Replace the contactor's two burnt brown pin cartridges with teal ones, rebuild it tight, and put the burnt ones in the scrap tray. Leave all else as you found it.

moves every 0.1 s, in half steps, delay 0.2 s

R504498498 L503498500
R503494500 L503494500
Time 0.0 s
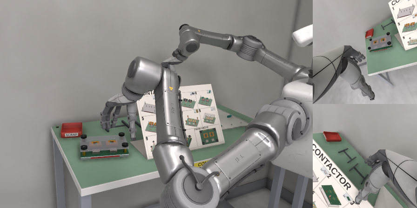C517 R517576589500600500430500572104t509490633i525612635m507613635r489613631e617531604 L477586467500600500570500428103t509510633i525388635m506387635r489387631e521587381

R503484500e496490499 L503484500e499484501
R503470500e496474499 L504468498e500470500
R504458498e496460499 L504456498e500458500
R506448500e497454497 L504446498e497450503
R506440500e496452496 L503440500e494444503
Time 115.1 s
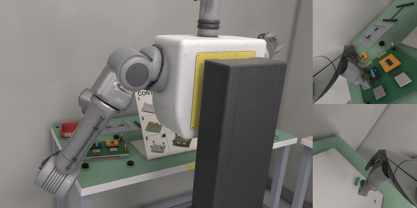C517 R618624670500600500578500563019t516526622i517575623m507547580r489544571e633524590 L438628544500600500524500403012t516469622i518430624m507452568r489454561e432614440

L438488587
L433494596
L430498599
L430498599
L431498597
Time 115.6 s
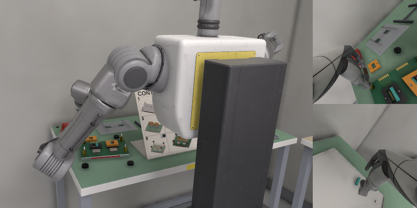C517 R618624670500600500578500563019t516526622i517575623m507547580r489544571e633524590 L426625562500600499524499403012t517469622i518430624m507451568r489454560e425609457

L433502593
L441514581
L454530564
L469542539
L482546519
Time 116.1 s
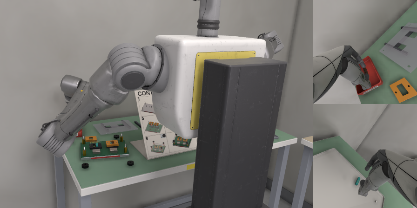C517 R618624670500600500578500563019t516526622i517575623m507547580r489544571e634524590 L410625585501600499524498403012t517469622i518430624m507451568r489454560e421599479

L493542504
L499534499
L500528497501502501500
L500524497
L500514497
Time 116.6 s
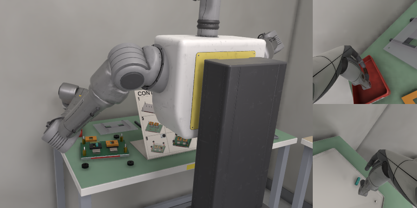C517 R618624670500600500578500563019t516526622i517575623m507547580r489544571e634524590 L404636593500600499524499403012t517469622i518430624m507451568r489454560e423600483

hold
hold
R500502497 Lt500496499i500504498
R501506496 Lt500501500i500501500
R501512496500502500500 Li500499500
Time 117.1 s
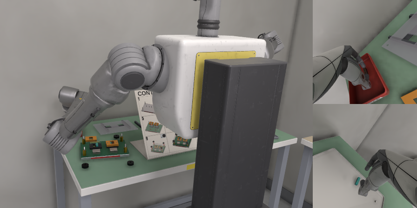C517 R618624670500600500578500563019t516526622i517575623m507547580r489544571e634524590 L404639593500600500523500403012t516469622i518430624m507451568r489454560e424600483

R503514494 L500498497t500501500
R503518494 L500486497t500501500i500498500
R503518494500502500500 L500472497t500502500i500498500
R503518494 L500458497t499505500i499495500m500501504r500501503
R504518496501502499500 L500450494i499495500m500502507r500501506
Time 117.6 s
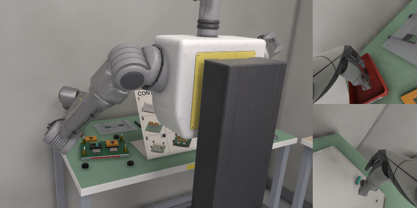C517 R619627670500600500578500562019t516526622i517575623m507547580r489544571e633526590 L404639593500600500523500403014t516470622i518429624m507451568r489454560e424600482

R505518494 L494446486500504500500m500502508r500501506
R503516494 L489450474500512500500m500501507r500501506
R503512494501502501500 L483466454501522499500m500500505r500501505
R501508496 L475482436501528499500r500501504
L469492419499536499500m500500502
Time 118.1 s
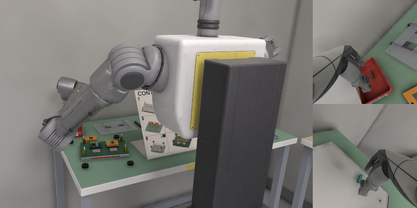C517 R620633669500600500579500561019t516526622i517575623m507547580r489544571e632529591 L404627591499600500520500402020t515475622i517423624m507453576r489455567e419597481

L464496409499542499500r500501501
L466498411499540499500m500500501
R500498497 L469498422500536497500
L478500441500528497500
L484498461500518497500
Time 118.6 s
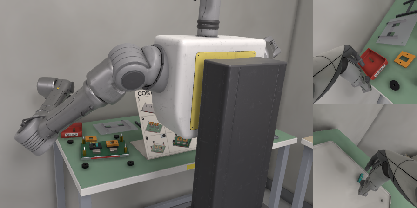C517 R620635669500600500580500561019t516526622i517575623m507547580r489544571e632530591 L396625572499600500489500401020t515475622i517423624m507453580r489457571e409592463

L492500479499508499500
L495498490
hold
hold
hold
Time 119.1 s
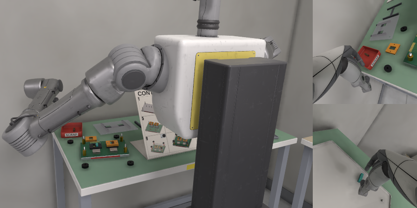C517 R620635669500600500580500561019t516526622i517575623m507547580r489544571e632530591 L393625563500600500475500403021t515475622i517423624m507453580r489457571e405589456

hold
hold
R501496496
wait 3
R500510497
R501522499500502500500
R501528499
